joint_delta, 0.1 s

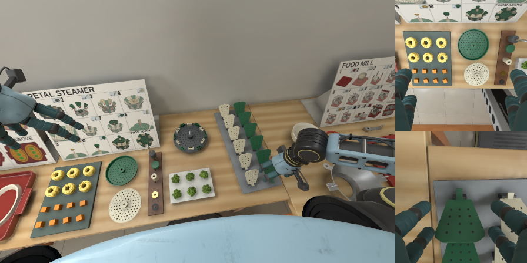R joints 43 97 -82 140 62 -62 -43, 257 -323 71, 0 0 -100, -6 100 0, 70, tips 19 -44 131, 19 43 131, -19 43 131, -19 -43 131. L joints 102 82 -83 123 -78 105 -46, 368 322 322, 0 0 -100, 0 -100 0, 112, tips 19 66 131, 19 -66 131, -19 -66 131, -19 66 131. Torso joints 772. Base. Head -9 57. Camera 121 -11 639, 53 -8 -84, -15 -99 0

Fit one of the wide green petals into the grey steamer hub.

R499503500499501502497491t500504500i500495500m500495500r500505500 B500500500 E500500
